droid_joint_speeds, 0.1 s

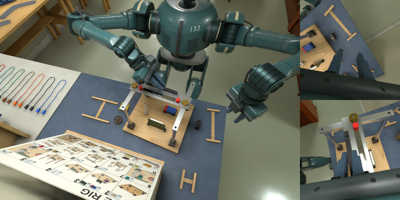R joints 112 42 -93 113 -59 54 -16, 403 -9 266, 7 66 -75, 100 -10 0, 11. L joints 124 53 -105 96 -69 100 -4, 450 278 262, 0 0 -100, 73 69 0, 33. Torso joints 344. Base. Camera 775 105 805, -47 -22 -86, -32 94 -6

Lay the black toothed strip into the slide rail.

[-0.05, 0.01, -0.03, 0.02, -0.05, -0.04, 0.00, 1.00, 0.00, 0.00, 0.00, -0.01, 0.00, 0.00, 0.00, 0.70, -0.001, 0.000, 0.000, 0.00]
